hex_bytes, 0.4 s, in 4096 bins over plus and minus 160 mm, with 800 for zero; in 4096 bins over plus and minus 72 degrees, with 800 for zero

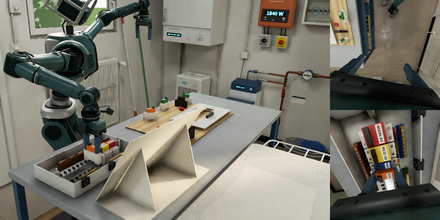R -261 546 1058, 0 100 0, 84 0 -54, 44. L -133 232 2042, 0 100 0, -70 0 72, 110. Base. Camera 624, 1 34 94, 100 -4 0

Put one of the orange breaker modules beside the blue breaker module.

800801831800800800B6A800800800800800800000800800800
